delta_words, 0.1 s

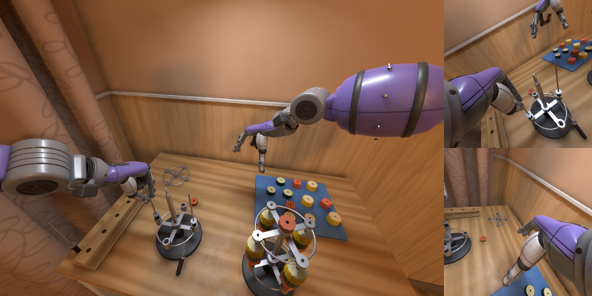R 81 308 392, -22 97 -14, -53 0 85, 96, tips 15 -12 123, 24 104 125, 6 106 125, -10 40 66. L -194 350 281, 19 98 0, -37 7 -93, 0, tips 14 -37 124, 16 -54 126, 7 -44 66, -10 -42 58. Base. Camera 531, 0 57 82, 100 0 0

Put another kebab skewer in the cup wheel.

Rt500500500i499502499m500500500r500500500 L right 0t500503500i500497500m500500500r500501500 B500500500
